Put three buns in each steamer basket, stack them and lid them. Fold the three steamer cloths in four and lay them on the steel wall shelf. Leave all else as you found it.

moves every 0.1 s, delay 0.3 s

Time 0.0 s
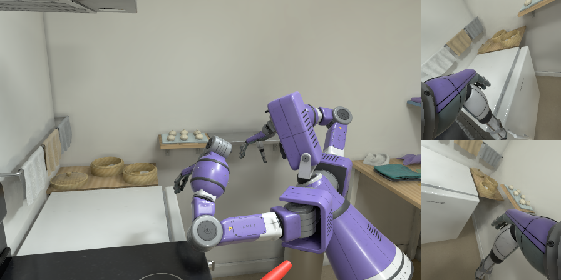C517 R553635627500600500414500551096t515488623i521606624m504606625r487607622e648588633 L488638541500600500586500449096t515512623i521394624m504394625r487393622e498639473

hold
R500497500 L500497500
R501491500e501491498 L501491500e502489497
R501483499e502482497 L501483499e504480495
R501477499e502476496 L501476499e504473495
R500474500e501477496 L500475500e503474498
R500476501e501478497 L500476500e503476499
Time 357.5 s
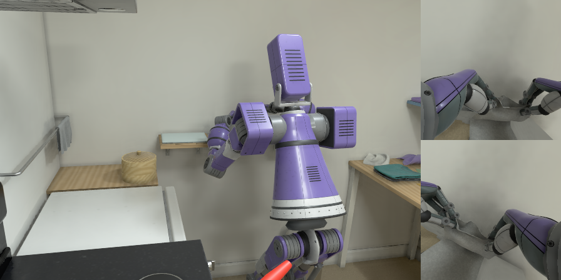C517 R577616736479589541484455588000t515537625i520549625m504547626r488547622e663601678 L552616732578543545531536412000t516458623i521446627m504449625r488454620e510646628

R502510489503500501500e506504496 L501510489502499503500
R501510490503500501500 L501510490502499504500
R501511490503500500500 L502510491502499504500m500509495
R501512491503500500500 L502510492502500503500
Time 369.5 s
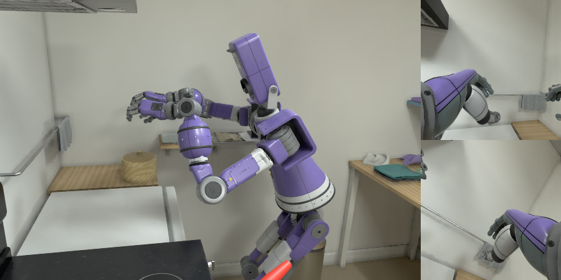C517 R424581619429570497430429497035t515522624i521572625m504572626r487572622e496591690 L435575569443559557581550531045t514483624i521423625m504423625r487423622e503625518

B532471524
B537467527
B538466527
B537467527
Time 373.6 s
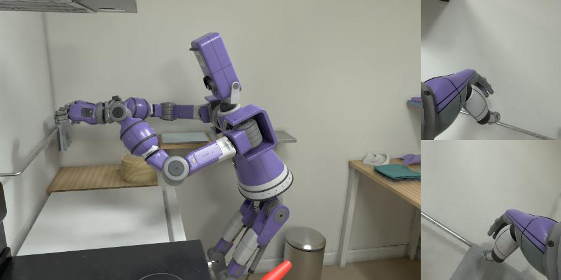C517 R337598651425564484437423487035t515522624i521572625m504572626r487572622e448599705 L366579573426546549567546559045t514483624i521423625m504423625r487422622e471617539

R487510498
R486512497
R486512497
R486513498
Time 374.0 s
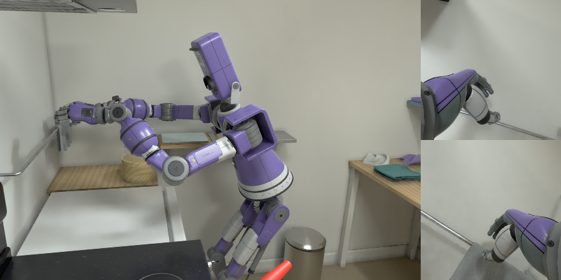C517 R334599650425564484437423487035t515522624i521572625m504572626r487572622e447600703 L366579573426546549567546559045t514483624i521423625m504423625r487422622e471617539

R486512498
R488510498
R492507499
R496504500
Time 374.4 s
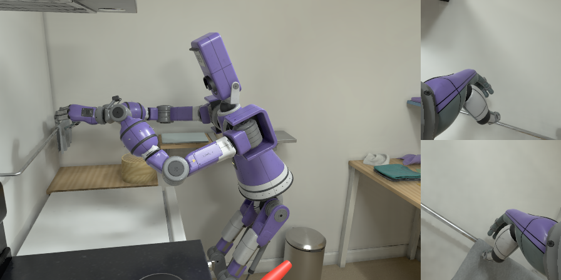C517 R328604649425564484437423487035t515522624i521572625m504572626r487572622e444602698 L366579573426546549567546559045t514483624i521423625m504423625r487422622e471617539

hold
hold
hold
hold
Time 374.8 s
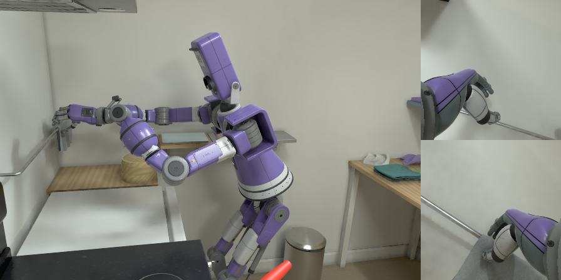C517 R325608649425564484437423487035t515522624i521572625m504572626r487572622e442603693 L366579573426546549567546559045t514483624i521423625m504423625r487422622e471617539

Rt500505500i500495500m500494500r500495500
hold
Rt500505500i500495500m500494500r500495500
Rt500504500i500495500m500494500r500494500
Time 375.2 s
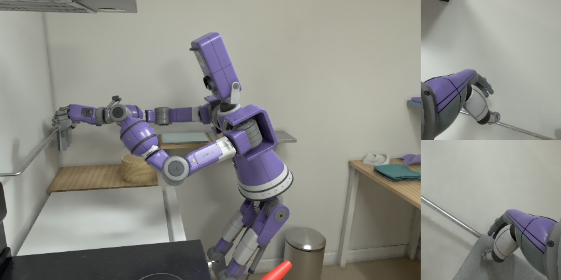C517 R325608649425564484437423487035t515522624i521572625m504572626r487572622e442603693 L366579573426546549567546559045t514483624i521423625m504423625r487422622e471617539

Rt500504500i500495500m500494500r500495500
Rt500504500i500495500m500494500r500494500
Rt500504500i500495500m500494500r500494500
Rt500504500i500495500m500494500r500494500
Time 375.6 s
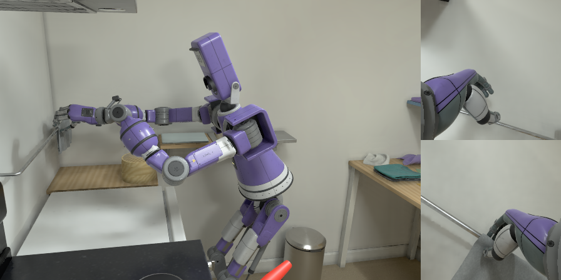C517 R325608649425564484437423487023t515527624i521566625m504565626r487566622e442603693 L366579573426546549567546559045t514483624i521423625m504423625r487422622e471617539

Rt500504500i500494500m500494500r500494500
Rt500505500i500494500m500493499r500494500
Rt500506500i500494500m501492499r500493499
Rt500503499i500492499m501496498r500492499
